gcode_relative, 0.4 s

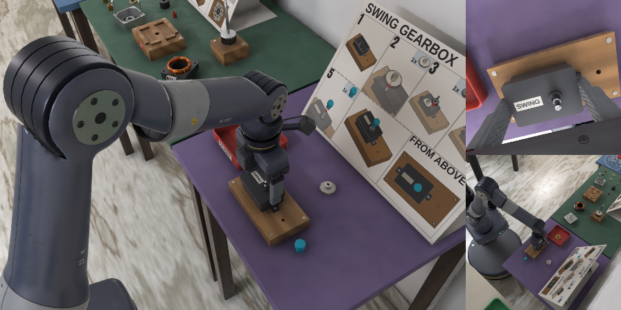R 470 233 882, 0 0 -100, 20 -98 0, 81. Camera 296 -266 1564, 15 65 -75, 95 -30 -7

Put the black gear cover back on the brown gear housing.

G91 G1 X1.1 Y0.5 Z-4.3 A0.0 B0.0 C0.0 S71.2
